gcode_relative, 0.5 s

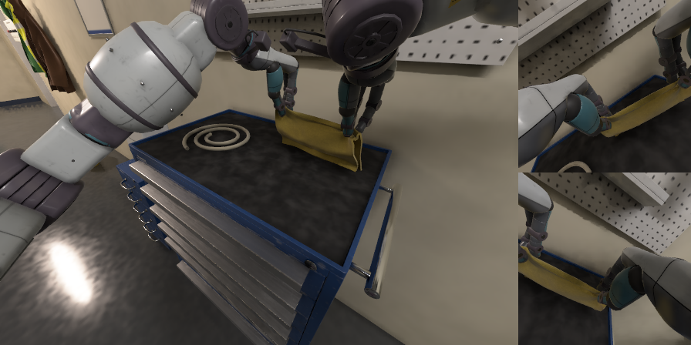R 631 -272 1091, 20 -18 -96, 57 -77 27, 0, tips 22 42 154, 31 61 155, 5 60 153. L 777 -159 1090, 12 -24 -96, -57 77 -26, 0, tips 21 -45 154, 30 -64 155, 6 -63 154. Camera 265 -12 1245, 81 -12 -58, -14 -99 0

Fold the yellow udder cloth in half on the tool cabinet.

T1 G91 G1 X-26.5 Y33.0 Z-23.4
T2 G91 G1 X-24.5 Y33.9 Z-22.7
